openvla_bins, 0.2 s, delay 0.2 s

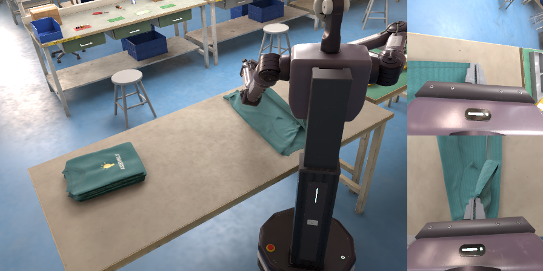R 504 -172 1858, -32 66 68, 90 -2 44, 3. L 336 -363 2310, 25 18 95, 77 -64 -8, 2. Base. Camera 1147, -8 -81 -58

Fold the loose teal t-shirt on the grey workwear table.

137 124 132 128 128 128 13 137 124 133 128 128 128 3 120 136 128
